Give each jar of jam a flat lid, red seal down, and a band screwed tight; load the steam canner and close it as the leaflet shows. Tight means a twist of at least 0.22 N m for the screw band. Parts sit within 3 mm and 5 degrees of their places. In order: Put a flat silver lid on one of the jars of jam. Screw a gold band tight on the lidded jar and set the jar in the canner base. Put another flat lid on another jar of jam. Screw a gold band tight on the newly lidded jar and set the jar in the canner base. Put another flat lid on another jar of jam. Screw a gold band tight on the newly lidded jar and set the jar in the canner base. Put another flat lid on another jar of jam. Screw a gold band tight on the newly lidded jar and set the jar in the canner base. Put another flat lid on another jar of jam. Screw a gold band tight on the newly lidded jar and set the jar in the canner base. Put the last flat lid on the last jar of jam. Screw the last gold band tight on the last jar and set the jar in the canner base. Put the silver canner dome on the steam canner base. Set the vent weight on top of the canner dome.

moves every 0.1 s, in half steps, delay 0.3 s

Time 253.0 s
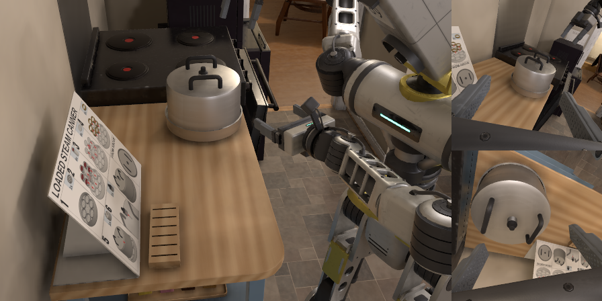C536 R515642604475594477568500427109e585607574 L534645477451513586586496550093e578621362

hold
hold
hold
hold
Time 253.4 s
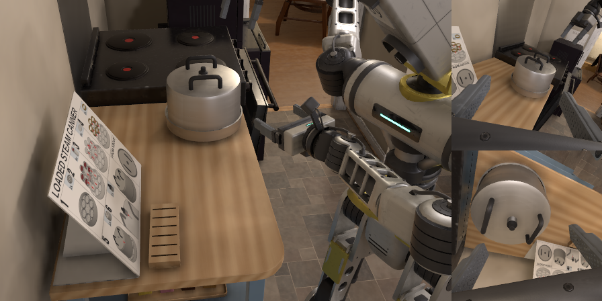C536 R515642604475594477568500427109e585607574 L534645477451513586586496550093e578621362

done
